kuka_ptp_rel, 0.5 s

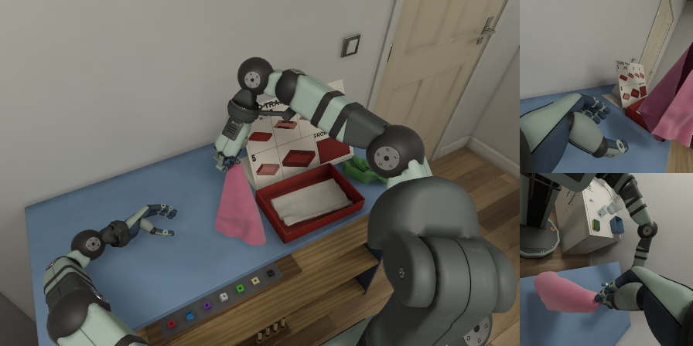R joints 140 2 31 53 -27 -84 -74, 537 -25 381, 28 -12 -95, -45 86 -25, 0, tips 8 46 101, 17 37 104, 4 59 105, -11 46 102. L joints 104 26 9 52 -71 -29 26, 599 142 180, -33 -83 -45, -92 39 -4, 51, tips 12 -8 104, 17 -71 105, 3 -71 105, -11 -71 102. Torso joints 768. Base. Camera 8 190 911, 63 -33 -71, -46 -89 0

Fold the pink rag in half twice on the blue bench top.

R: PTP_REL {A1 -0.09, A2 -0.34, A3 3.29, A4 -0.45, A5 0.51, A6 -7.05, A7 -13.27}
L: PTP_REL {A1 -1.42, A2 1.46, A3 5.95, A4 -2.03, A5 0.50, A6 -6.12, A7 0.31}
L: GRIP(50.4)
SET_torso({t1 -3.1})
